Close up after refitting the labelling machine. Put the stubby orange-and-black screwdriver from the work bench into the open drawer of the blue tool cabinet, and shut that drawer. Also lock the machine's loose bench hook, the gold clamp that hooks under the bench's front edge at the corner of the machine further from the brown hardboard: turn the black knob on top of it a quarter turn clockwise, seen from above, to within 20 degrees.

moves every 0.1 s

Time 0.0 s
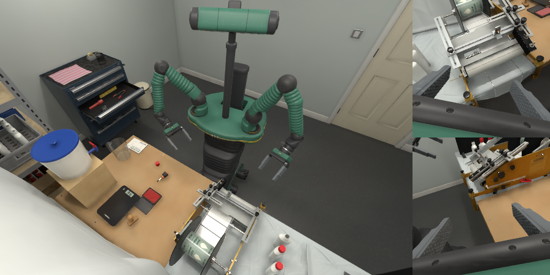C548 R464745458563542435429498429110e433644530 L586738397439557445459536584110e601630459

R500499501500500500496 L500499501
R492502495502504500500
R478506485505510500495
R469509478508515500500
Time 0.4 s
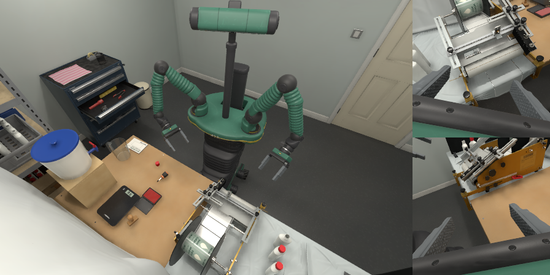C548 R458747454557545432423501436101e433645529 L586738397439557446459536584110e601630459

R465510476509517500496
R465510477509518500500
R468510478509518500496
R470511479509518500500
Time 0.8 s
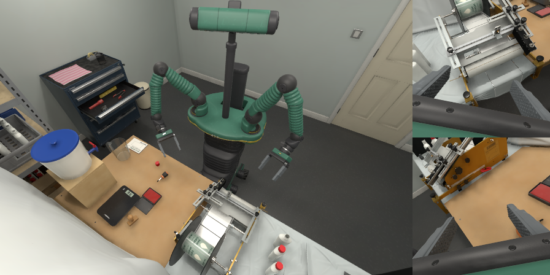C548 R444752444540554427410509458093e433645526 L586738397439557446459536584110e601630459

R470511479509518501500
R472511481509518501500
R477510483509518501495
R480510484509518500500
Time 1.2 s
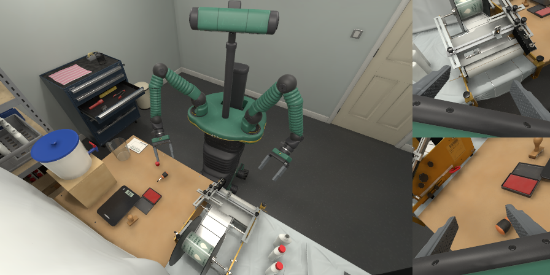C548 R433758436522564427402513483088e433645521 L586738396439557446459536584110e601630459

R482510485510518500500
R485510486510518501500
R489510490509518501497
R494510493509518500507
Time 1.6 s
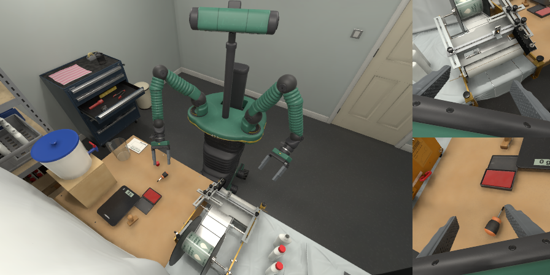C548 R428763430504574432401514509085e434645516 L586738396439557446459536584110e601630459

R497510495510518500500
R499509496510517501500
R502508499510517501500
R504508502510518501500e542490457
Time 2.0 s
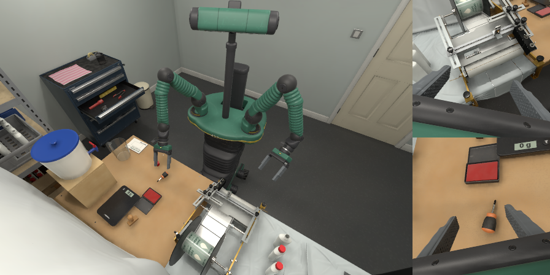C548 R428767429490582444407512535085e444641500 L586738396439557445459536584110e601630459

R505508503509518501495e547493458
R507507505509518501500e549496461
R510507508510518500497e551498465
R512507511510518500500e554501467
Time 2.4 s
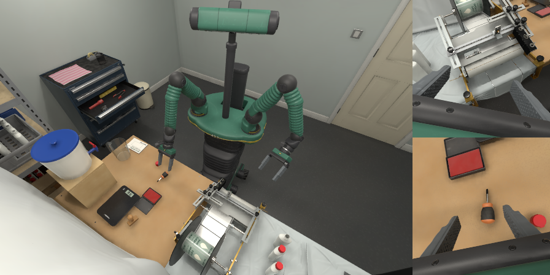C548 R431771431478589460419506558079e462639484 L586738396439557445459536584110e601630459

R512507512510517501500e553505471
R509504509507513501500e540505481
R503501504504507501500e521504491
Re507502497
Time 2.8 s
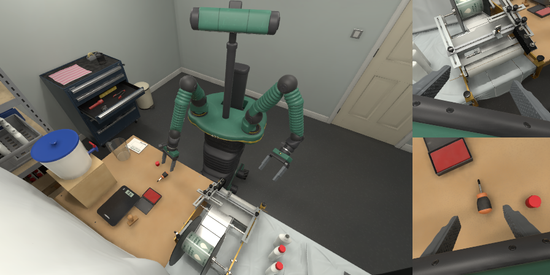C548 R434773433472591471429500570079e477640477 L587738396439557446459536584110e601630459

hold
R500499502
hold
R499502501500500500495
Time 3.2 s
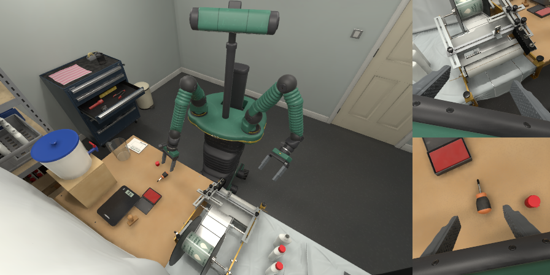C548 R434773434472592471429500570079e478640477 L586738396439557446459536584110e601630459

R495513499500499500500
R491524497499498500494e493521478 L500498501
R489528495499498500500e495526474
R490527494500499500497e498527475
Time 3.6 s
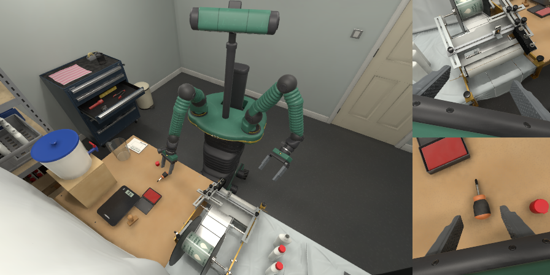C548 R431783432473592471427500568066e476647469 L587738396439557446459536584110e601630459

R492523494e501524479
R494518495e502521483
R495514497e502518487
R496511498e502514490
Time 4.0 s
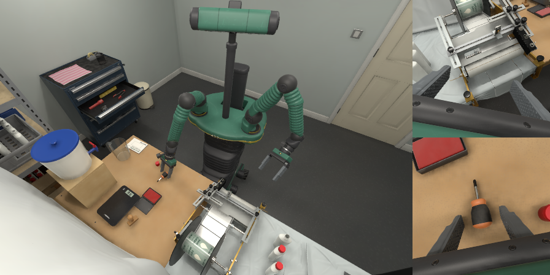C548 R428791429472592471427500568066e476656462 L587738396439557446459536584110e601630459

R497506499
R499501500499499500503
hold
R500498502500500500460
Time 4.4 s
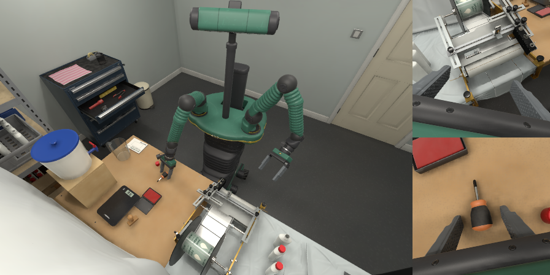C548 R428793429473591470427500568069e476658460 L587738396439557446459536584110e601630459

R500498501500500500460
R500499501500500500460
R499499501500500500460
R499499501500500500462
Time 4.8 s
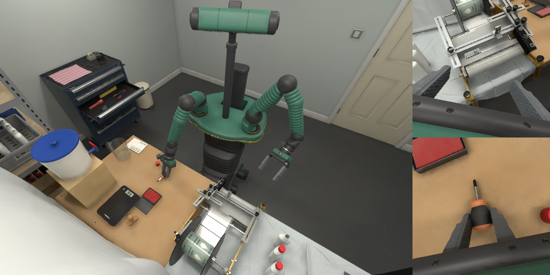C548 R428793429473592470427500568035e476658460 L587738396439557446459536584110e601630459

hold
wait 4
R499498502
R499497502
hold
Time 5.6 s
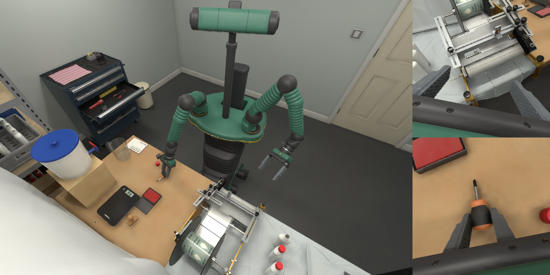C548 R428792429473592470427500568035e475658461 L587738396439557446459536584110e601630459

hold
R500496501
R502482504e507486508
R504466507
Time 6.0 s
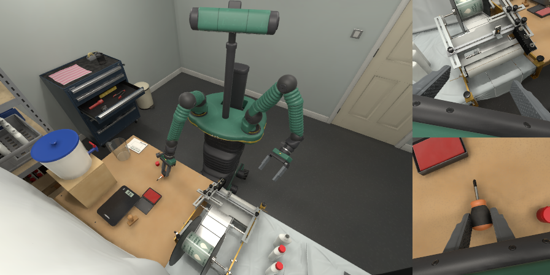C548 R428788430473592470426500568035e476656462 L586738396439557446459536584110e601630459

R505454511
R503450515500502500500
R496453519500507500500
R489458524500512500500
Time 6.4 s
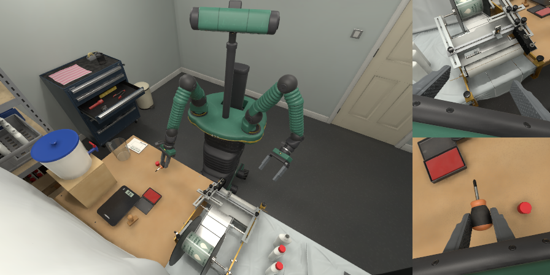C548 R428769436470591472431500572035e477639478 L587738396439557446459536584110e601630459

R484463529500516499500
R481467532501518499500
R479471534501519499500
R479475534500519500500
